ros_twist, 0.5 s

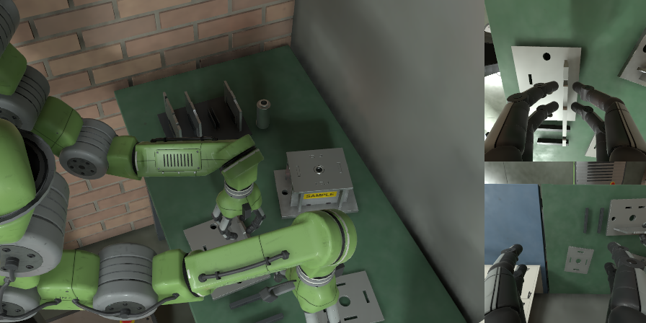R 457 -326 242, 0 0 -100, 0 100 0, 126, tips 18 -74 147, 18 74 147, -18 74 147, -18 -74 147. L 453 -34 76, -1 -1 -100, 100 1 -1, 20, tips 18 18 146, 18 -18 147, -18 -18 147, -18 18 146. Base. Camera 184 -658 1223, 24 55 -80, 92 -39 1

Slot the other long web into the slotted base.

right_twist: {linear: {x: 0.000, y: 0.000, z: 0.000}, angular: {x: 0.00, y: 0.00, z: 0.00}}
right_gripper: {position: 0.126}
right_thumb: {thumb_x: 0.000, thumb_y: 0.000, thumb_z: 0.000}
right_index: {index_x: 0.000, index_y: 0.000, index_z: 0.000}
right_middle: {middle_x: 0.000, middle_y: 0.000, middle_z: 0.000}
right_ring: {ring_x: 0.000, ring_y: 0.000, ring_z: 0.000}
left_twist: {linear: {x: -0.002, y: 0.046, z: 0.116}, angular: {x: 0.00, y: 0.00, z: 0.00}}
left_gripper: {position: 0.020}
left_thumb: {thumb_x: 0.000, thumb_y: 0.000, thumb_z: 0.000}
left_index: {index_x: 0.000, index_y: 0.000, index_z: 0.000}
left_middle: {middle_x: 0.000, middle_y: 0.000, middle_z: 0.000}
left_ring: {ring_x: 0.000, ring_y: 0.000, ring_z: 0.000}
cmd_vel: {linear: {x: 0.000, y: 0.000}, angular: {z: 0.000}}
